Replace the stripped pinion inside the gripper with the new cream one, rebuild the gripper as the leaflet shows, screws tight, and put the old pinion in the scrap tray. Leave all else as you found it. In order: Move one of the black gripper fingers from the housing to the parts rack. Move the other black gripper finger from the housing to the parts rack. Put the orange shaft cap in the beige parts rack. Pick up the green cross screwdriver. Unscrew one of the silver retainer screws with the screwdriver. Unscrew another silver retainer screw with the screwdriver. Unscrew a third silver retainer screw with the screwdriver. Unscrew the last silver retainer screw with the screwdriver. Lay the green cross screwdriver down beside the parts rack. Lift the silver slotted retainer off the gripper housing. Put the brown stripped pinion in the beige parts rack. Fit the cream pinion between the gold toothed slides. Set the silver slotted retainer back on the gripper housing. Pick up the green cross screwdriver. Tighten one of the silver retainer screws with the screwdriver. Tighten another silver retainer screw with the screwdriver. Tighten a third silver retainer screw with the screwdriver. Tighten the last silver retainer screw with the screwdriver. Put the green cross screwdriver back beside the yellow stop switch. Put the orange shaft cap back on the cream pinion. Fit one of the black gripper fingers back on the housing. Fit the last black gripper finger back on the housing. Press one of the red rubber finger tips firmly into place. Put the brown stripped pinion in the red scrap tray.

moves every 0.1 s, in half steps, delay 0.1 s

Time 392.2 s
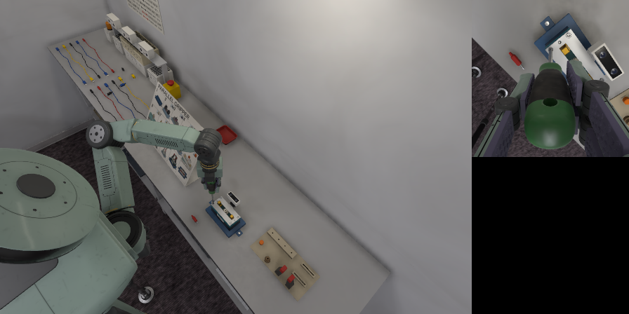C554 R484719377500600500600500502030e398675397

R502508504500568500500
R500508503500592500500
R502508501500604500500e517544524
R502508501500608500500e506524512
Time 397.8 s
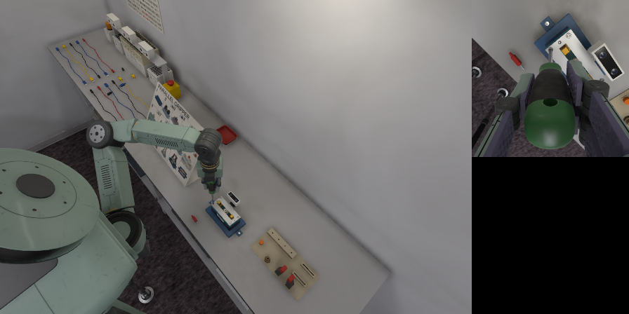C554 R484719377500600500600500502030e398676398

R500504500500504500500
R500506500500516500500
R502508501500536500500
R500508503500568500500
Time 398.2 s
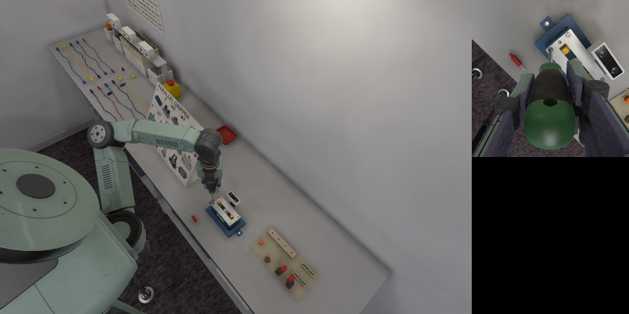C554 R484719377500600500600500498030e398676398

R500508503500598500500
R500508503500612500500e515544523
R502508501500618500500e506518509
R502508501500618500500e500506503
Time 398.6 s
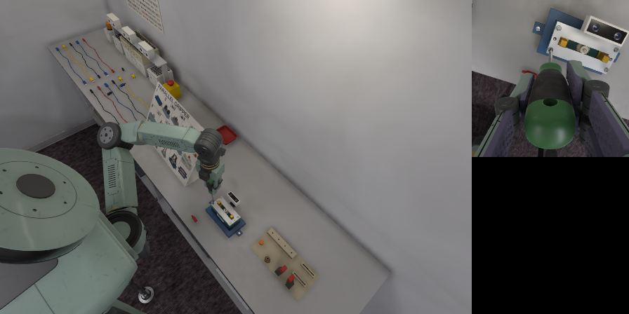C554 R484719377500600500581500442030e402685403

R500508500500616500500e500506503
R500508500500618500500e497504500
R500508500500616500500e496500499
R502508501499616502500e499504502
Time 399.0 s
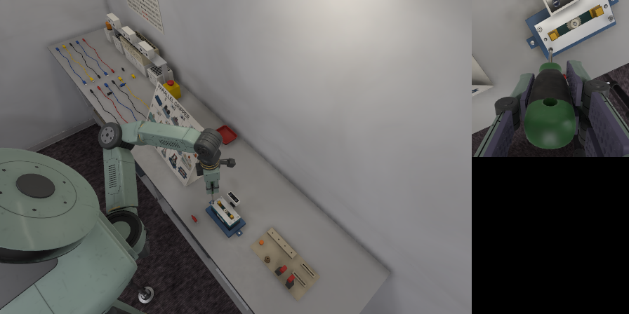C554 R484719377500600501511501401030e402685403

R502508501499618502500e500506503
R502508501499616502500e497502500
R500508500500608500500e503514507
R500508500500572500500
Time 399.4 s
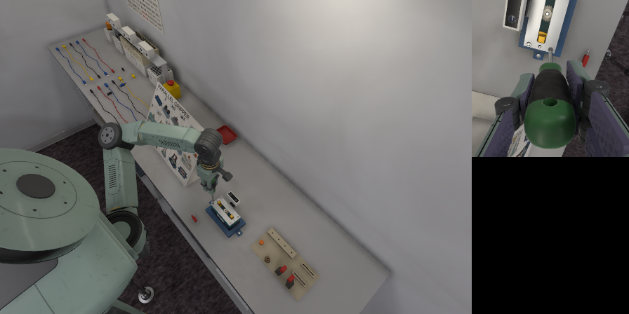C554 R484719377500600500435500424030e402685403

hold
hold
hold
R499508502500530500500e492490494
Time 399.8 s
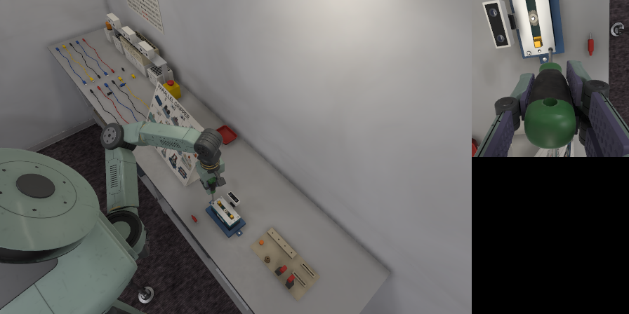C554 R484719377500600501415500448030e403687404

R499508502500560500500e493494495
R500508500500574500500e493494495
R502508501499568502500e503504502
R502508501499544502500
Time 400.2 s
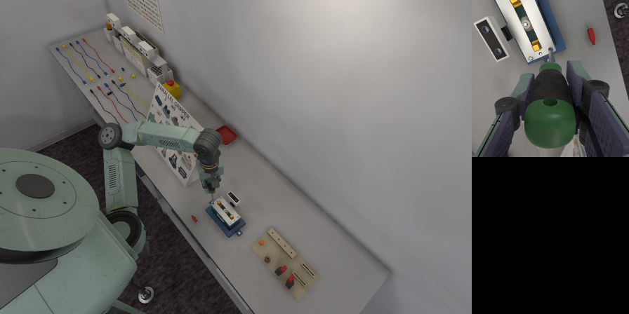C554 R484719377501600500403501477030e402685403

hold
hold
R500508500500504500500
hold
R500508500500494500500
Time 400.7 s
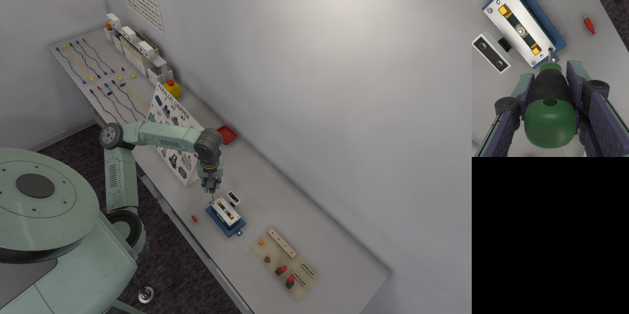C554 R484719377500600500400500495030e402686404

R500506500500486500500
R500496500500488500500
R500486500
R500484500
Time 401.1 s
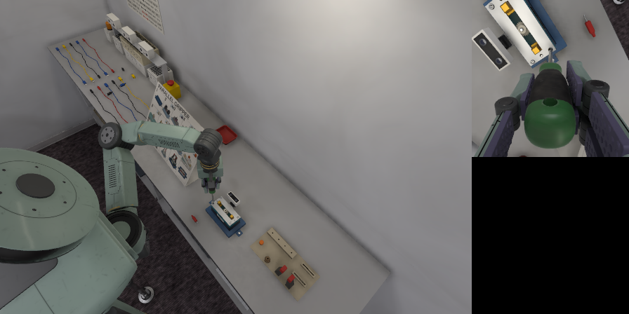C554 R484719377500600500401500488030e402685403

hold
hold
hold
R500486500
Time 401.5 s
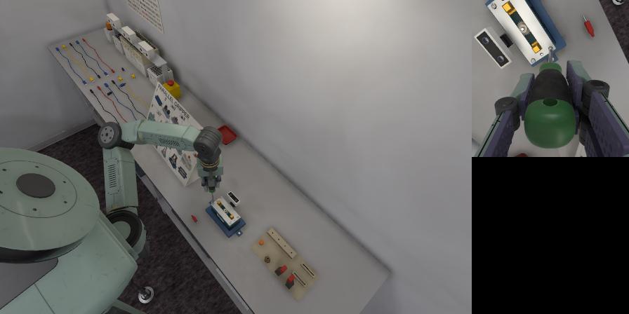C554 R484717377500600500401500488030e402684403

R501472498500498500500
R509470491500494500500
R517480483500492500500
R529490466500486500500
